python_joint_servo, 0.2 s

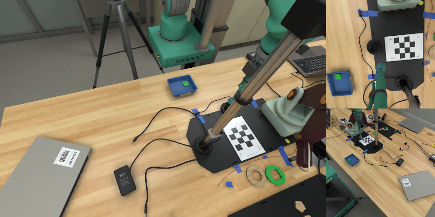R joints -91 23 12 78 -23 81 65, 49 587 127, 0 -2 -100, -6 100 -2, 40. Torso joints 530. Camera 422 807 594, -21 -49 -85, -95 32 5
arm.servo_j([-1.589, 0.399, 0.201, 1.367, -0.400, 1.406, 1.128])
arm.gripper.move(0.040)
torso.move(0.530)

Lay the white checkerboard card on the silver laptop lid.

arm.servo_j([-1.592, 0.496, 0.216, 1.296, -0.373, 1.335, 1.137])
